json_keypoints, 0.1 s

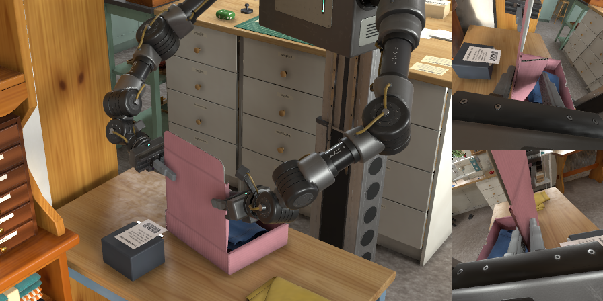R 552 -18 200, -13 96 -26, 99 14 -1, 9. L 529 161 202, -4 -93 -37, -100 3 1, 44. Base. Camera 1425 1277 1109, -55 -68 -47, -78 63 0
{"right": {"points": [567.8, -132.7, 230.7, 537.4, -19.8, 199.9, 566.2, -15.9, 199.6]}, "left": {"points": [533.3, 272.6, 246.6, 497.3, 162.5, 202.0, 560.9, 160.3, 201.4]}, "base": [0.0, 0.0, 0.000]}

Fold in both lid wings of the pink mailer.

{"right": {"points": [568.0, -134.6, 230.7, 541.8, -21.2, 199.6, 562.4, -18.4, 199.4]}, "left": {"points": [531.9, 299.2, 254.5, 496.6, 189.1, 209.9, 558.5, 186.9, 209.2]}}
